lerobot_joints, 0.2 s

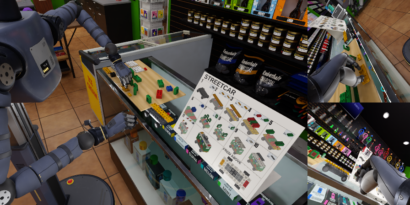R joints 0 37 -53 114 -91 -34 112, 451 -51 74, 78 37 -50, 45 22 86, 0, tips 21 44 80, 18 47 124, 6 43 74, -10 40 66, -22 39 60. L joints -8 94 -32 122 84 -17 -35, 366 339 33, 13 9 -99, -55 83 0, 8, tips 15 -30 124, 15 -63 125, 6 -43 75, -10 -40 66, -22 -39 60. Torso joints 864. Base. Camera 511 -748 674, 2 82 -58, 100 -3 0
{"right_j1.pos": 0.4, "right_j2.pos": 36.9, "right_j3.pos": -53.3, "right_j4.pos": 114.2, "right_j5.pos": -90.6, "right_j6.pos": -34.0, "right_j7.pos": 111.6, "right_grip.pos": 0, "right_thumb_x.pos": 20.9, "right_thumb_y.pos": 43.8, "right_thumb_z.pos": 80.3, "right_index_x.pos": 17.8, "right_index_y.pos": 47.1, "right_index_z.pos": 124.4, "right_middle_x.pos": 5.7, "right_middle_y.pos": 43.2, "right_middle_z.pos": 74.5, "right_ring_x.pos": -10.2, "right_ring_y.pos": 40.0, "right_ring_z.pos": 65.9, "right_little_x.pos": -22.4, "right_little_y.pos": 39.1, "right_little_z.pos": 59.8, "left_j1.pos": -8.4, "left_j2.pos": 93.7, "left_j3.pos": -32.1, "left_j4.pos": 121.8, "left_j5.pos": 84.3, "left_j6.pos": -17.0, "left_j7.pos": -34.8, "left_grip.pos": 8, "left_thumb_x.pos": 15.1, "left_thumb_y.pos": -30.2, "left_thumb_z.pos": 124.3, "left_index_x.pos": 15.3, "left_index_y.pos": -63.0, "left_index_z.pos": 125.5, "left_middle_x.pos": 6.2, "left_middle_y.pos": -43.4, "left_middle_z.pos": 74.7, "left_ring_x.pos": -10.1, "left_ring_y.pos": -40.2, "left_ring_z.pos": 66.1, "left_little_x.pos": -21.6, "left_little_y.pos": -38.9, "left_little_z.pos": 59.7, "t1.pos": 864.4, "forward.pos": 0.0, "left.pos": 0.0, "turn_left.pos": 0.0}

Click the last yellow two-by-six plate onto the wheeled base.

{"right_j1.pos": 0.4, "right_j2.pos": 36.9, "right_j3.pos": -53.3, "right_j4.pos": 114.1, "right_j5.pos": -90.6, "right_j6.pos": -34.0, "right_j7.pos": 111.8, "right_grip.pos": 0, "right_thumb_x.pos": 21.1, "right_thumb_y.pos": 44.7, "right_thumb_z.pos": 79.9, "right_index_x.pos": 17.5, "right_index_y.pos": 47.4, "right_index_z.pos": 124.4, "right_middle_x.pos": 5.7, "right_middle_y.pos": 43.2, "right_middle_z.pos": 74.4, "right_ring_x.pos": -10.2, "right_ring_y.pos": 40.1, "right_ring_z.pos": 65.6, "right_little_x.pos": -22.3, "right_little_y.pos": 39.1, "right_little_z.pos": 59.8, "left_j1.pos": -8.6, "left_j2.pos": 91.6, "left_j3.pos": -32.0, "left_j4.pos": 120.9, "left_j5.pos": 82.2, "left_j6.pos": -18.0, "left_j7.pos": -34.2, "left_grip.pos": 9, "left_thumb_x.pos": 15.4, "left_thumb_y.pos": -30.1, "left_thumb_z.pos": 124.7, "left_index_x.pos": 15.1, "left_index_y.pos": -63.6, "left_index_z.pos": 125.6, "left_middle_x.pos": 6.1, "left_middle_y.pos": -43.3, "left_middle_z.pos": 74.6, "left_ring_x.pos": -10.2, "left_ring_y.pos": -40.3, "left_ring_z.pos": 66.5, "left_little_x.pos": -21.4, "left_little_y.pos": -39.0, "left_little_z.pos": 59.7, "t1.pos": 864.5, "forward.pos": 0.1, "left.pos": 0.0, "turn_left.pos": 0.0}
